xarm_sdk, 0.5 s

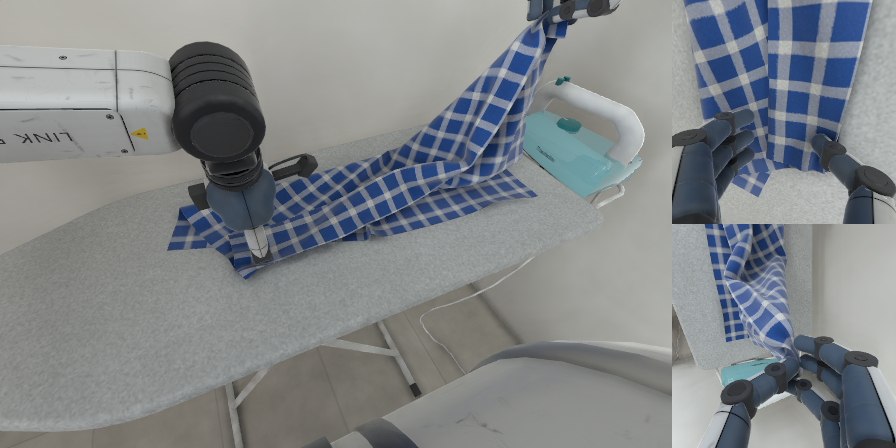R 525 -464 1145, 37 0 -93, 93 0 37, 0, tips 0 6 141, 23 19 145, 0 23 147, -23 0 143. L 537 -32 909, 24 0 -97, -97 0 -24, 59, tips 0 38 144, 23 -39 147, 0 -39 146, -23 -39 146. Camera 215 -30 1263, 61 -26 -75, -38 -92 0
right.set_servo_cartesian([524.5, -463.7, 1144.6, 158.0, 0.1, 89.9])
right.set_gripper_position(0)
right.move_thumb(0.0, 6.2, 140.6)
right.move_index(23.0, 18.9, 144.7)
right.move_middle(0.0, 23.3, 146.7)
right.move_ring(-23.0, -0.3, 143.0)
left.set_servo_cartesian([537.2, -32.4, 909.0, -165.9, 0.0, -89.9])
left.set_gripper_position(396)
left.move_thumb(0.0, 37.5, 144.4)
left.move_index(23.0, -38.7, 146.6)
left.move_middle(0.0, -39.0, 146.4)
left.move_ring(-23.0, -38.8, 146.4)

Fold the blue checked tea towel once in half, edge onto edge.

right.set_servo_cartesian([524.6, -463.5, 1145.0, 158.0, 0.1, 89.9])
right.move_thumb(0.0, 12.8, 136.7)
right.move_index(23.0, 18.6, 144.7)
right.move_middle(0.0, 12.7, 144.2)
right.move_ring(-23.0, -0.4, 143.0)
left.set_servo_cartesian([502.3, -23.8, 903.8, -166.0, 0.1, -89.9])
left.set_gripper_position(448)
left.move_thumb(0.0, 45.4, 145.5)
left.move_index(23.0, -38.6, 146.4)
left.move_middle(0.0, -39.4, 146.1)
left.move_ring(-23.0, -38.9, 146.3)
